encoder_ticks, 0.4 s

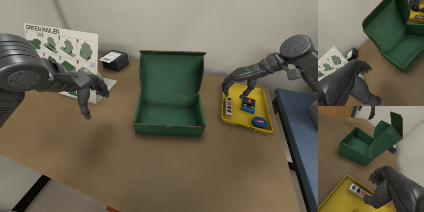R joints 82 47 -52 65 100 -87 -57, 596 -309 873, -1 1 -100, 31 95 1, 42, tips 15 18 124, 21 75 125, 4 75 125, -12 76 122, -28 77 110. L joints 72 47 -36 125 62 -102 41, 473 196 942, 0 0 -100, -97 26 0, 83, tips 15 2 124, 21 -96 125, 4 -96 125, -12 -97 121, -28 -97 106. Torso joints 180. Base. Head 0 37. Camera 165 0 1261, 69 0 -73, 0 -100 0
2979,2581,1456,2786,3189,1059,1398,42,15,18,124,21,75,125,4,75,125,-12,76,122,-28,77,110,2863,2584,1639,3466,2755,890,2518,83,15,2,124,21,-96,125,4,-96,125,-12,-97,121,-28,-97,106,180,0,0,2048,2049,2468

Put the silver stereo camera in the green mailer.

2979,2572,1453,2766,3181,1058,1378,42,15,18,124,21,75,125,4,75,125,-12,76,122,-28,77,110,2863,2584,1639,3466,2755,890,2517,83,15,2,124,21,-95,125,4,-96,125,-13,-96,121,-28,-98,106,180,0,0,2048,2049,2469
